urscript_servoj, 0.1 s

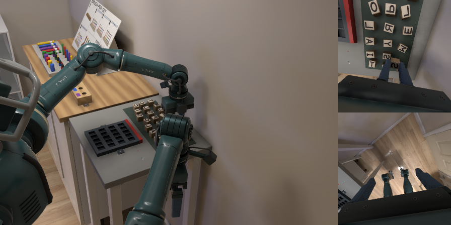R joints 100 18 -72 80 -83 113 -115, 478 -65 169, 0 0 -100, 0 -100 0, 110. L joints -55 144 34 64 -49 76 -66, 566 372 65, 0 0 -100, 97 26 0, 23. Torso joints 302. Base. Camera 359 -667 837, 14 82 -56, 99 -14 3
servoj([1.7501, 0.3149, -1.2508, 1.4033, -1.4542, 1.9662, -2.0018]) # right
rq_move(0) # right
servoj([-0.9656, 2.5188, 0.5901, 1.1084, -0.8573, 1.3233, -1.1571]) # left
rq_move(202) # left
set_torso([0.302])
set_base([0.000, 0.000, 0.0000])

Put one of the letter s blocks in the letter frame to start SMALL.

servoj([1.7567, 0.3118, -1.2484, 1.3966, -1.4511, 1.9715, -2.0033]) # right
servoj([-0.8187, 2.4233, 0.5430, 1.3420, -0.9138, 1.2974, -1.0384]) # left
rq_move(223) # left
set_torso([0.299])
set_base([0.000, 0.000, 0.0001])
